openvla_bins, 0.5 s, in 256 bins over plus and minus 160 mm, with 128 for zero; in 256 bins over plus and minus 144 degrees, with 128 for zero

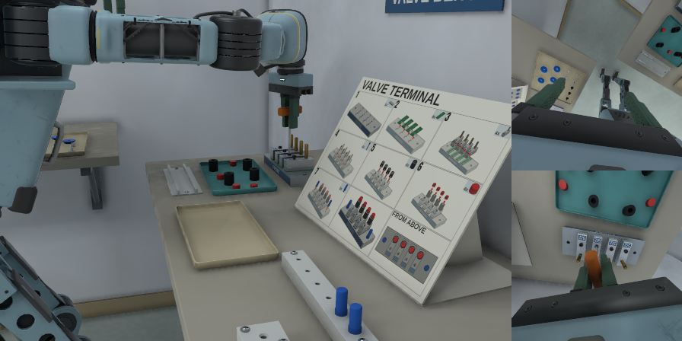R 84 -117 1283, 1 96 28, -61 -21 76, 15. L -385 -424 1431, 1 96 28, 50 24 -83, 110. Base. Camera 381, -1 -96 -28

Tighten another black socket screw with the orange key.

128 128 128 128 178 142 0 128 128 128 128 128 128 255 128 128 128
